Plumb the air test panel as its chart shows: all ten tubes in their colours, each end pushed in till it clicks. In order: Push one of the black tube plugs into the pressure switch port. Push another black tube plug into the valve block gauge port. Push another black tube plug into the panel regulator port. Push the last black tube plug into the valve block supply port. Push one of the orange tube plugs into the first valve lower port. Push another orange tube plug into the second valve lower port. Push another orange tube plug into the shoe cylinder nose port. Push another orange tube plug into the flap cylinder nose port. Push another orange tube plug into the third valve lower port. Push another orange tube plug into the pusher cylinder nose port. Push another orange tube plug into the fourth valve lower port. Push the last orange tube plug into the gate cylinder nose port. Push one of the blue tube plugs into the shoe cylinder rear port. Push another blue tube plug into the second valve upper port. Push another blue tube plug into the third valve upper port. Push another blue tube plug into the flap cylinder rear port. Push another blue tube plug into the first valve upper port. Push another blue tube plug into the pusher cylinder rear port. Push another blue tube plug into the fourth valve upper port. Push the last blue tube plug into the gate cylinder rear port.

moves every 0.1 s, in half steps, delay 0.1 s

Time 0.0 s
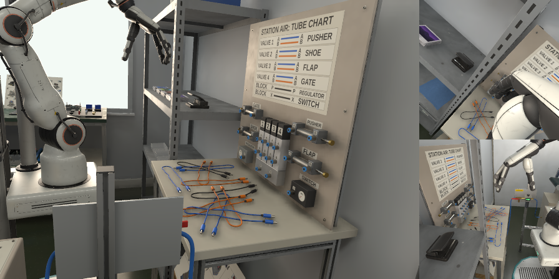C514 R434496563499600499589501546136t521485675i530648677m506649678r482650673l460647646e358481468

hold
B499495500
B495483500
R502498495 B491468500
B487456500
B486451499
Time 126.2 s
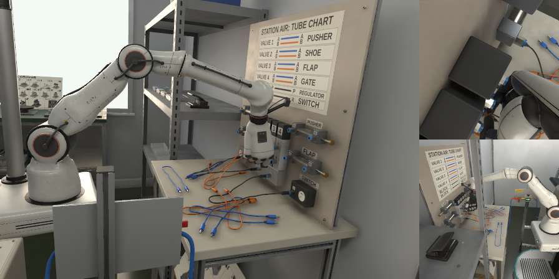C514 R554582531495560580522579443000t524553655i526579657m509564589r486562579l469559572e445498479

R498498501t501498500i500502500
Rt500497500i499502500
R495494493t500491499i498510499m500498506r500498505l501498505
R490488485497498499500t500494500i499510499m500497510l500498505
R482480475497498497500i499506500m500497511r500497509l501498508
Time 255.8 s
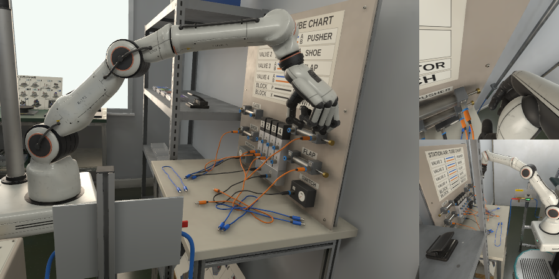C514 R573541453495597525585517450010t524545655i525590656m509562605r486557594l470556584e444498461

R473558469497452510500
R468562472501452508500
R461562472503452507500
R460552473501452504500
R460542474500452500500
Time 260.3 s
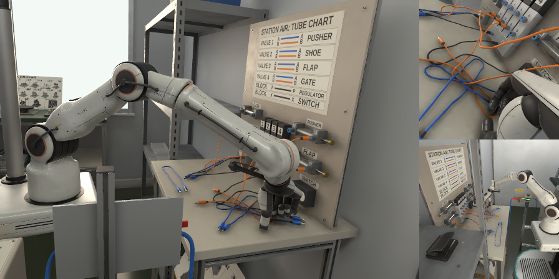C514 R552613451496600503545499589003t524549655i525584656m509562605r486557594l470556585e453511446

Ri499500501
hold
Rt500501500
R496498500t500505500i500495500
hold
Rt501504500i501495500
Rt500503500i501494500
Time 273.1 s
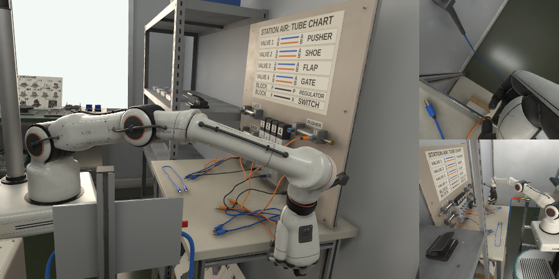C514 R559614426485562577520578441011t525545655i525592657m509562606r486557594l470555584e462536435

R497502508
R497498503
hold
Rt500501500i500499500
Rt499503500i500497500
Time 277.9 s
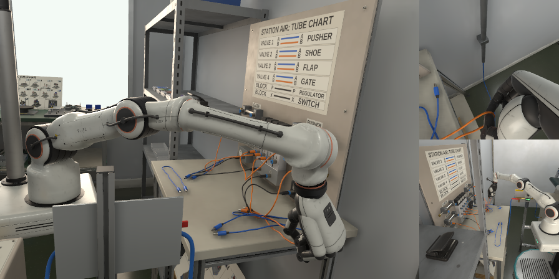C514 R563601410475581552573551455000t524558655i527573657m509564589r486561580l469559572e458530432

R500462472473470469500
R496462474472472470500
R494462474472474472500
R491466476474478476500
R490472480476484481500
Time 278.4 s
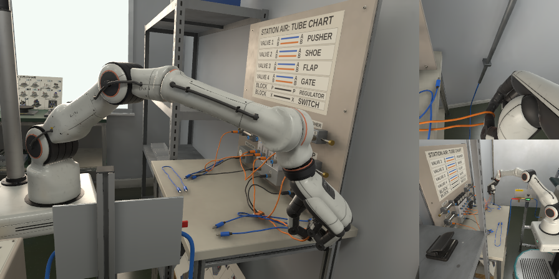C514 R564592400490597522595516475000t524558655i527573657m509564589r486561580l469559572e445508437

R491478486482490486500
R493488494491496493500
R497494497
hold
hold
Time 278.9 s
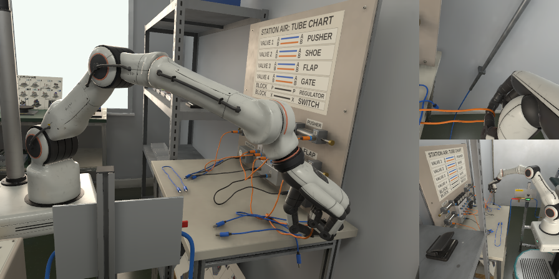C514 R563588397497599511598505480000t524558655i527573657m509564589r486561580l469559572e441503438

R496498501
hold
hold
hold
hold
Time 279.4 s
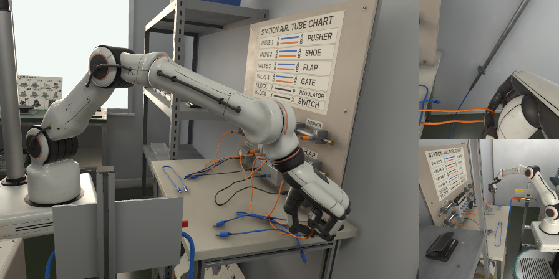C514 R563589397497599511598505480000t524558655i527573657m509564589r486561580l469559572e441503438

hold
hold
R496490501
R496482501500498500500
R494470500499490498500
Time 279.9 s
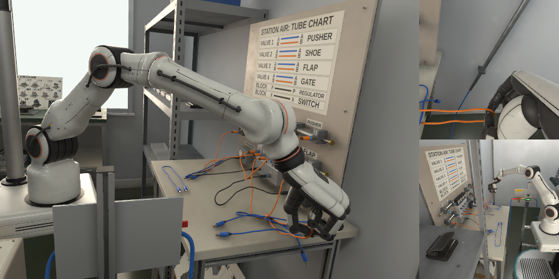C514 R563588397497599511598505480000t524558655i527573657m509564589r486561580l469559572e441503438

R492462501499482498500
R490450502500474500500
R490444502501472502500
R488440502501480502500
R487440505
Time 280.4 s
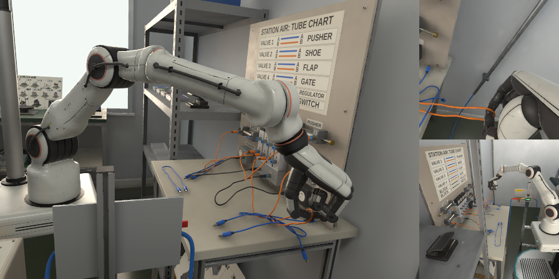C514 R561577397495599509600505498000t524558655i527574657m509564589r486561580l469559572e441503437

R486438508
R486440508
R486442508
R485442510
R483442513
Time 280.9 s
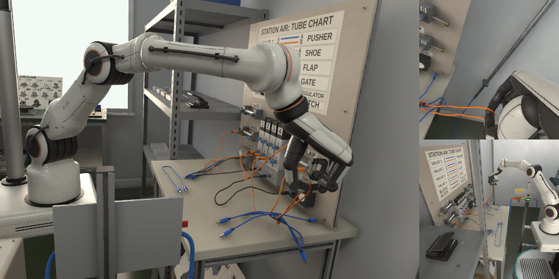C514 R558560398495599509600505501000t523558655i527574657m509564589r486561580l469559572e437500438

R484442515
R482442515
R483444517
R483442517
R483446517
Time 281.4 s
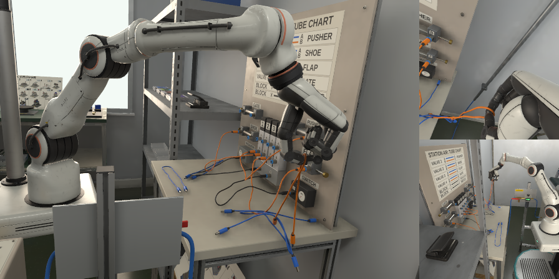C514 R554546402495599510600505501000t523558655i527574657m509564589r486561580l469559572e435497440

R484454515500500500500
R486460514
R490472512
R492482507
R495490504
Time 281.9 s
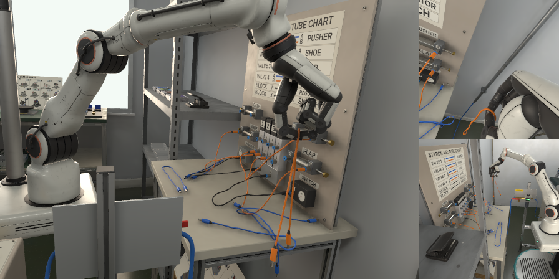C514 R551535405495599509600505501000t523558655i527574657m509564589r486561580l469559572e433495442

R497494503
hold
hold
hold
hold
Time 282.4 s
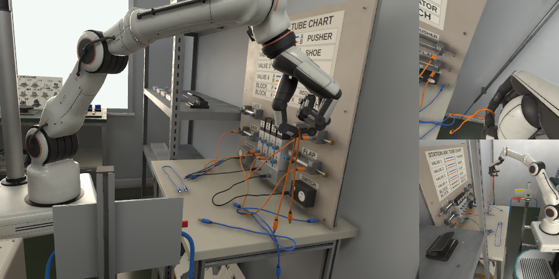C514 R551534406495599510600505501000t523558655i527574657m509564589r486561580l469559572e433495442

hold
hold
hold
hold
hold
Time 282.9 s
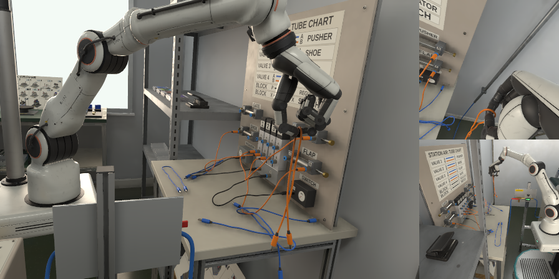C514 R551534406495599510600505501000t523558655i527574657m509564589r486561580l469559572e433495442

hold
hold
hold
hold
hold
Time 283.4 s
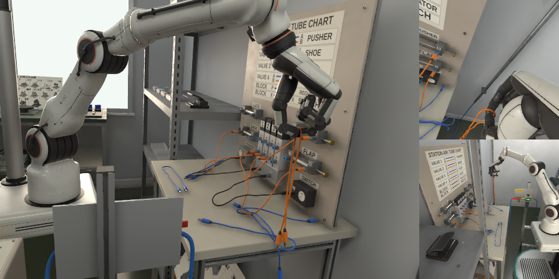C514 R551534406495599510600505501000t523558655i527574657m509564589r486561580l469559572e433495442

hold
hold
hold
hold
hold
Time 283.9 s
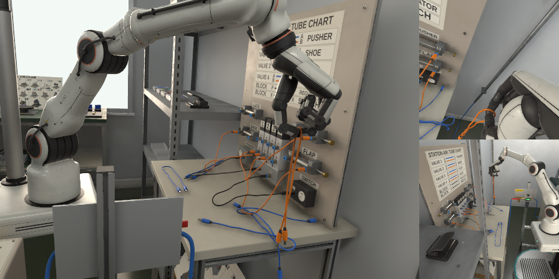C514 R551534406495599510600505501000t523558655i527574657m509564589r486561580l469559572e433495442

hold
hold
hold
hold
hold
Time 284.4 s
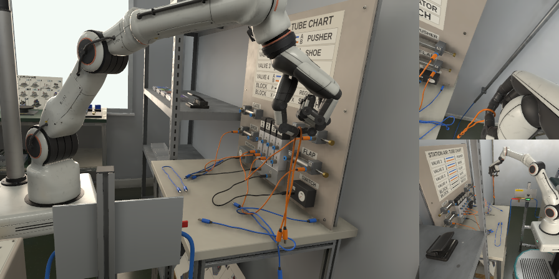C514 R551534406495599510600505501000t523558655i527574657m509564589r486561580l469559572e433495442

hold
hold
hold
hold
hold
